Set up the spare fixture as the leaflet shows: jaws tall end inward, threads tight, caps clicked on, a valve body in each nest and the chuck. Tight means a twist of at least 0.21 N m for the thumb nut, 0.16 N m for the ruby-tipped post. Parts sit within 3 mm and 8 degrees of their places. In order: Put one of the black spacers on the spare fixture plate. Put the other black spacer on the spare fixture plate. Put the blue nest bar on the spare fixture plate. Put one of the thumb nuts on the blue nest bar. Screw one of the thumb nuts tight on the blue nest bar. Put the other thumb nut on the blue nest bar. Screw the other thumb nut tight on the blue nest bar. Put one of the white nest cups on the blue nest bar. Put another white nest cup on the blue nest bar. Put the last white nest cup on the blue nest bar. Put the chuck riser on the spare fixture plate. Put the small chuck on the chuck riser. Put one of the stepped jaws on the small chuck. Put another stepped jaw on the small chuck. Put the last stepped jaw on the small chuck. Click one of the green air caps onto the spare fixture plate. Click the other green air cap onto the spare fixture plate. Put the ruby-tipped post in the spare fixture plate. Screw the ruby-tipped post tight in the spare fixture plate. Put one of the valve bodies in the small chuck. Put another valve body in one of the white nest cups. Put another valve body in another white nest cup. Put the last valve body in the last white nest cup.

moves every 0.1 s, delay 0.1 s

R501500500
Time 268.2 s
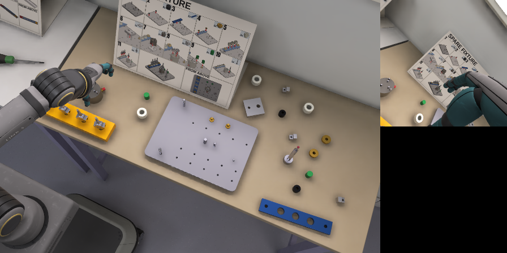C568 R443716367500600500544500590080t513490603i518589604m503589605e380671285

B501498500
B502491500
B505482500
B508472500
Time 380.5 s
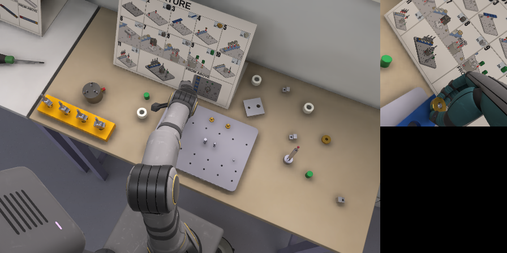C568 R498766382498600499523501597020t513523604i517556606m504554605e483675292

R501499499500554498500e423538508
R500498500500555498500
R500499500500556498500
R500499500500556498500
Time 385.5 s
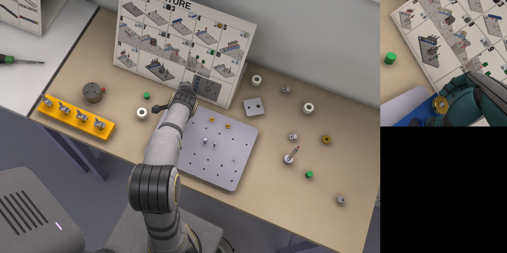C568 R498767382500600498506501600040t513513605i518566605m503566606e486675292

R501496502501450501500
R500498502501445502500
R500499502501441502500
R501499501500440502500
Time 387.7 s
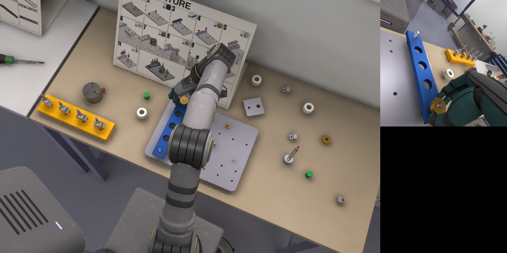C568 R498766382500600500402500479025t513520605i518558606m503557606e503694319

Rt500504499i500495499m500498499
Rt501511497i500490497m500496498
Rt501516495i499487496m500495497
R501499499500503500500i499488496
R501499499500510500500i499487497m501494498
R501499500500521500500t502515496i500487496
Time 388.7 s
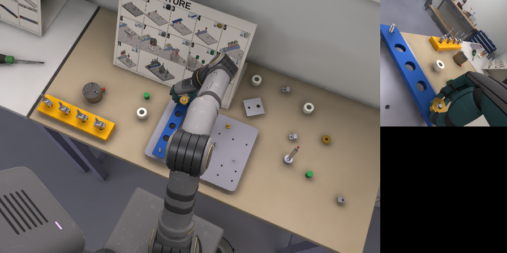C568 R498766382500600500402500519020t512521604i519555606m504554606e502688314

R501499499500555500500t504523493
R501499499500556500500i498484495
R501499499500556500500
R501499499500556500500
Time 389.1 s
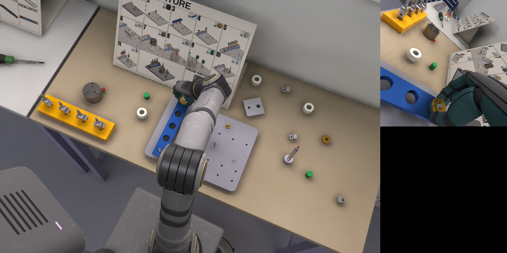C568 R498766382500600499431501572020t513522605i517555606m503554605e498680303

R501500499500555500500
R501500498500553500500
R501500499501548500500
R500500499501544500500t502520493i500482494
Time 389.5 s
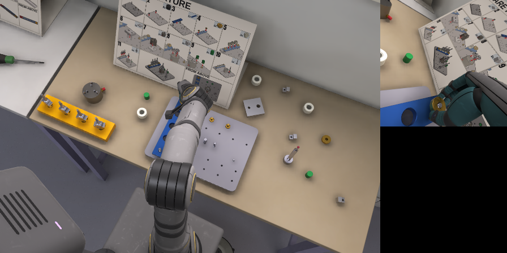C568 R498766382500600499485501599019t514523605i517556606m503554606e493675294

R500501499501542500500
R500501499500543500500
R500500499500545499500
R500499500500549498500e427527506
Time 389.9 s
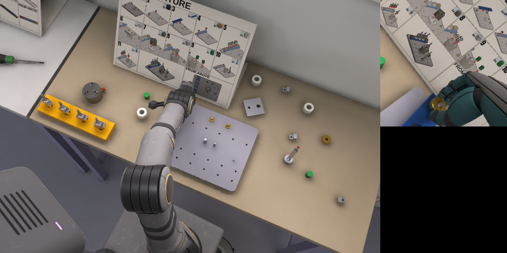C568 R498766382498600499532501595019t514523604i518556606m503554605e482675292

R500499500500553498500
R500499500500555498500
R500499500500556499500
R500499500500555499500
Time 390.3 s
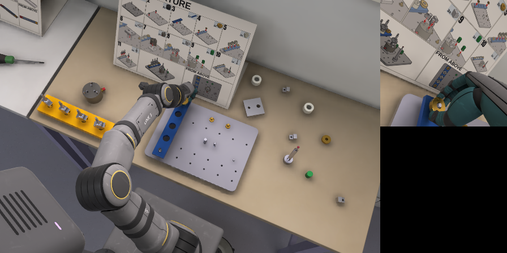C568 R498766382499600500584501555019t513522604i518555606m503553605e456689296

R500499500500555499500
R500499500499555499500
R500500500499555500500
R500500500499555500500
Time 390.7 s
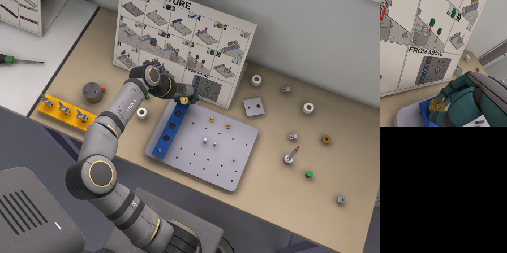C568 R498766382500600500600500496019t513522604i518555606m503554605e450702307

R500500500500555500500
R500499500500555500500
R500499500500552500500
R501499500499543501500
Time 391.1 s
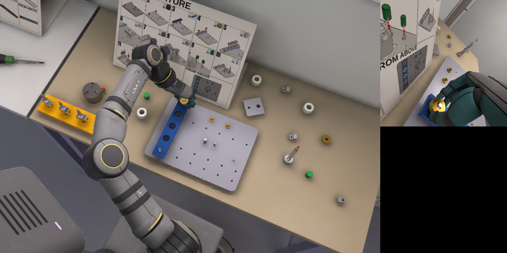C568 R498766382500600501584500445019t512522604i518555606m503554605e454710316

R501499500499532501500
hold
R501499500500508501500
hold
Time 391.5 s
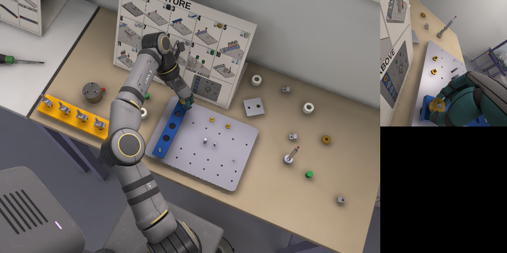C568 R498766382500600500559500420019t512522604i518555606m503553605e463715325

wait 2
Rt502514496i499489496m500495498
Rt500503499i500497499m500499499
Rt500499500i500501500m500501500
Rt500499500i500501500m500501500
Rt500498500i500502500m500502500
Rt500498500i500502500m500502500
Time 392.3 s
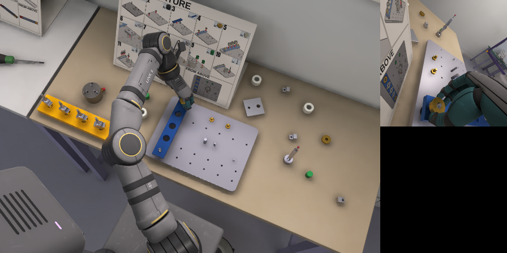C568 R498766382500600500559500419024t512520604i518558606m503556606e463715325

Rt500494500i500507500m500508500
Rt500492500i500509499m500510500
Rt501495500i500506499
hold
Rm500501500
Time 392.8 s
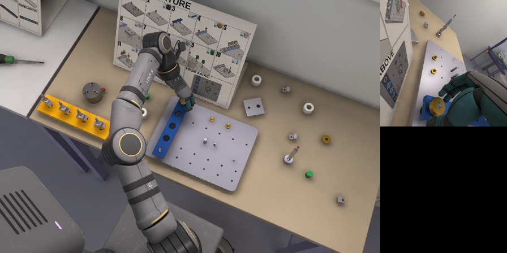C568 R498766382500600500559500419040t513513604i518566605m503566606e463715325

hold
R501500500500498500500
R501500499500492500500
R501500499500481500500e483496488
R501499499500466500500
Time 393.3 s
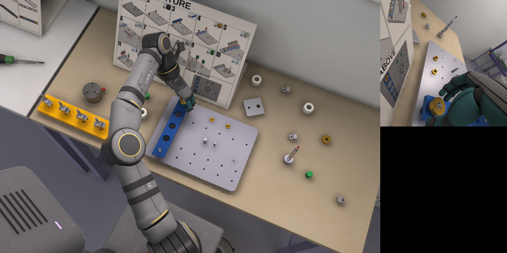C568 R498766382500600500565500424040t513513604i518566605m503566606e461714324

R501499500500453500500
R501499500500444500500
R501499500500441500500
R500499499500440499500
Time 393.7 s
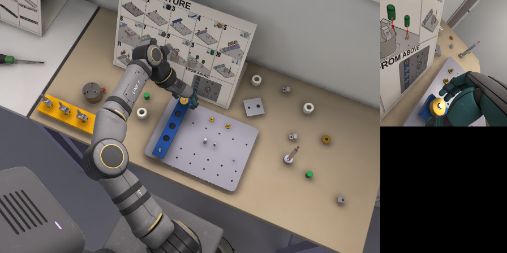C568 R498766382499600500595501470040t513513604i518566605m503566606e452707313

R500499499501440499500e491463455
R500500499501440499500
R501500499501440500500
R501500500500440500500
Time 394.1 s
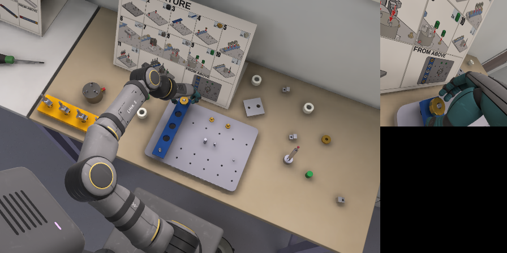C568 R498766382500600500596500528040t513513604i518566605m503566606e450698302

R501501500500440500500
R500501500500440500500
R500501500500442501500
R500499500501447501500e576471492
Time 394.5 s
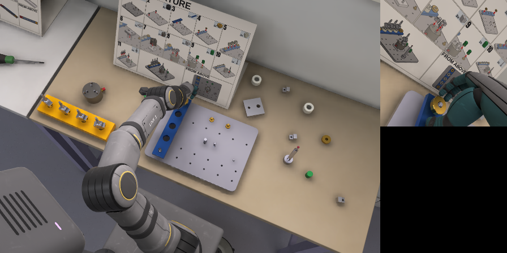C568 R498767382500600498558501582040t513513604i518566605m503566606e464683294

R501497500501452501500
R502496500502456500500t498500500e552491497
R503496500501456500500
R502496501501455501500
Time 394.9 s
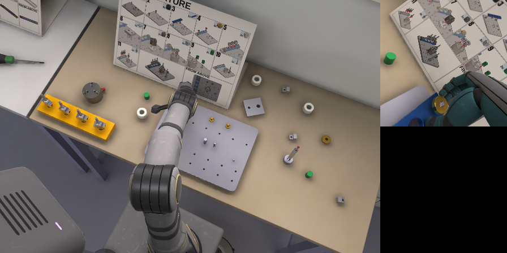C568 R498767381501600498501502600040t513513604i518566605m503566606e489675292

R500497502501451502500
R500498503501447502500
R500499503501443502500
R500499502501440502500
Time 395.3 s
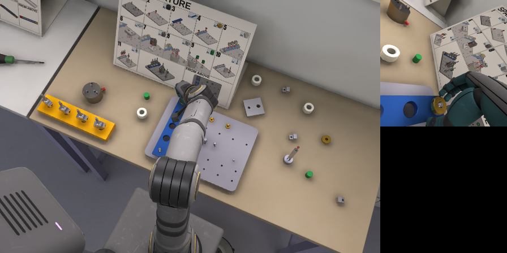C568 R498766382502600499454502589040t512513604i518566605m503566606e495676295

R500499501500440502500t501500500
R501500500499440502500e515527539
R501500499499440501500
R501500499499440501500
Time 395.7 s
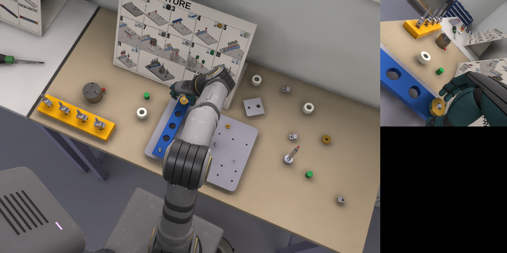C568 R498766382501600500406501533040t513513604i518566605m503566606e502685309

R501500499500448501500
R502500499499460501500
R502500500500476500500
R501500500500488500500
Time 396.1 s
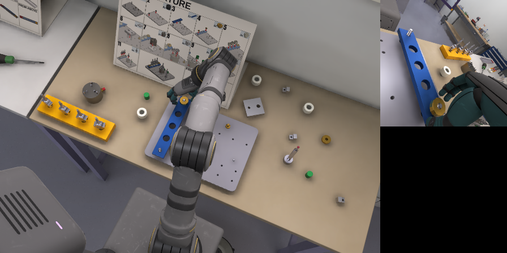C568 R498766382500600500401500486040t513513604i518566605m503566606e504692317

hold
hold
hold
Rt500504500i500496500m500495500
Rt500505500i500495500m500494500
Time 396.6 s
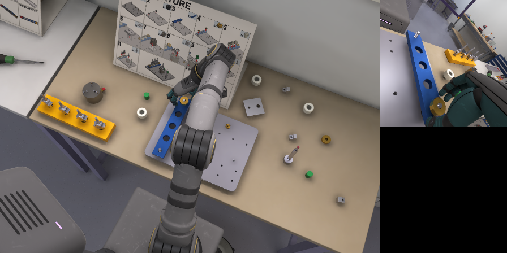C568 R498766382500600500402500479039t513514604i518565605m503565606e504694319

Ri500495500m500494500
Rt500504500i500495500m500494500
Rt500504500i500495500m500494500
Rt500504500i500495500m500494500
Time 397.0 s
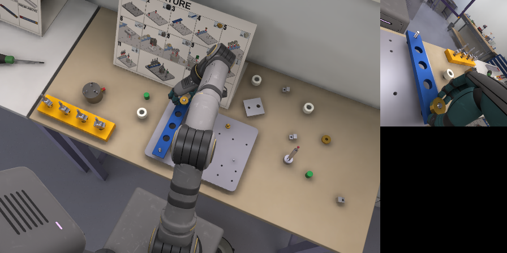C568 R498766382500600500402500479026t513519604i518559605m503557606e504694319

Rt500504500i500495500m500494499
Rt500501500i500499500m500498499
Rt500512497i499493498m501495498
Rt502523492i499486495m501492496
R501499499500502500500t503529488i499482493m501489495
R501499499500508500500t502527489
R501499500500517500500t501523492i499484495m500490496
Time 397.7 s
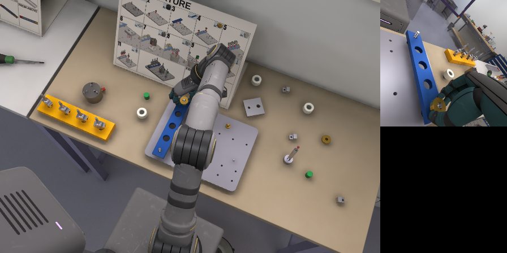C568 R498766382500600500402500480020t514523604i518555605m504555605e504694319

R501499500500528500500t500519494i500487496m500491497
R501499500500537500500
R501499500500542500500
R501499500500544500500
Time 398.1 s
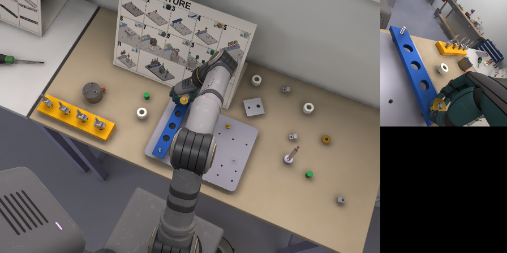C568 R498766382500600500400500505020t513522604i519555605m503555606e504689314

R501499500500544500500t502520493m500490496e487478474
R501499500500544500500
R501499500500544500500
R501499500500543500500
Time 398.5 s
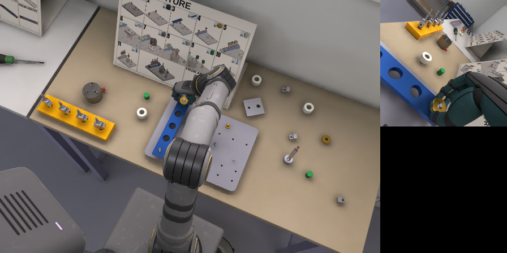C568 R498766382500600500414500552019t512523604i519555605m503554605e500682306

R501499500500543500500
R501499500500543500500
R501499500500544500500t504519494
R501500500500544500500
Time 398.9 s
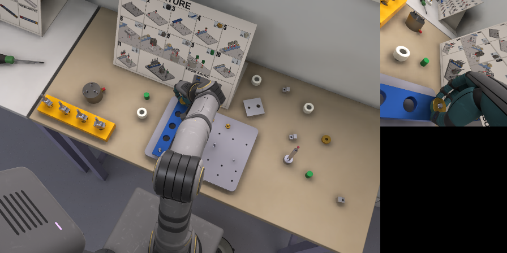C568 R498766382500600499449501586019t511523604i519555605m502554605e496677298

R502500500500544500500t506520493i497487495
R502500499500543500500t507524491i497484494m501490496
R501500499501542500500t507526490i498483494m501489496
R502500499501540500500t507527489i498482493m501488495
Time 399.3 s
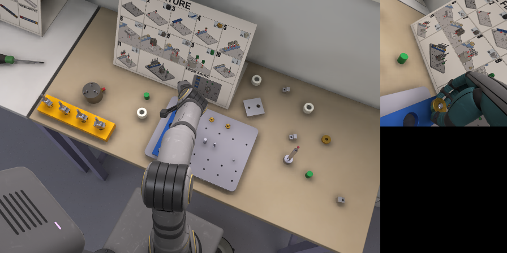C568 R498766382500600499501501600019t511523604i518555605m502555605e489675292

R502500500501536499500t508527489i498482493
R503499500500530499500m502486494
R503499500500521499500
hold
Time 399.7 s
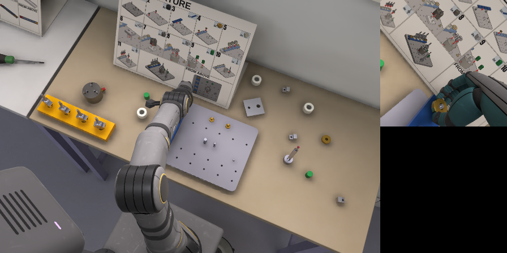C568 R497766382499600500534500594018t508524604i519554605m503555606e478676292

Rt513527489
hold
hold
Rt513528488m499487495
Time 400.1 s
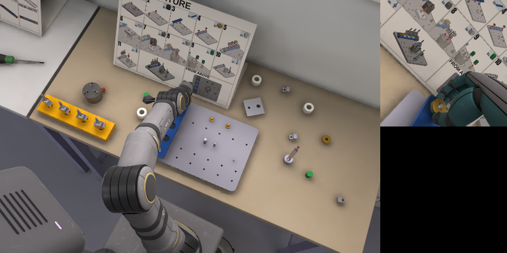C568 R498766382499600501543500590019t509523604i519554605m504555606e474678292

Rt513535483i498477490m499485493
Rt513536481i498476489
R501500499499503500500t513537481
R500500500500507500500t513536481i497475488m502488495
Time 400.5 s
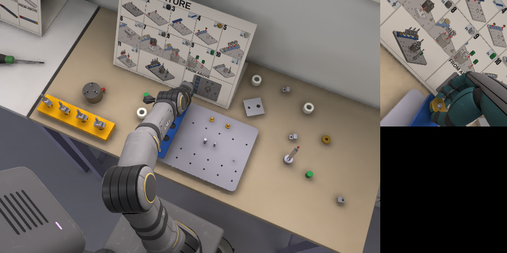C568 R498766382500600500544500590017t511524604i520555605m502552605e474678292

R500499500500512500500
R499499500500514500500
R499499500500516500500
R499500500500516500500
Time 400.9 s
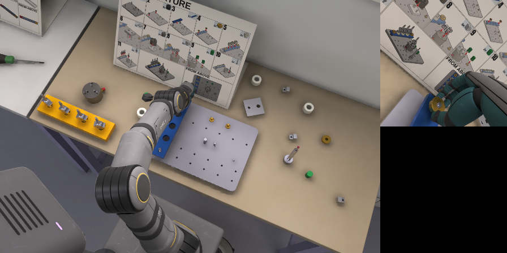C568 R498766382500600500552500585017t510524604i519555605m502551605e470679293

R499500500500514500500
R499499500500510500500t515536481i498474488
hold
Rt517536480
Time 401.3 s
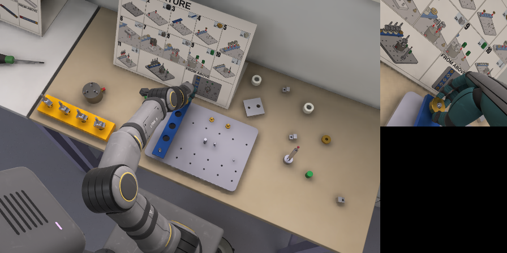C568 R498766382500600501564500577017t508524604i519555605m502552605e463682293

hold
hold
Rt511522492i499485495m501494497
Rt501502500i500498500m500499500
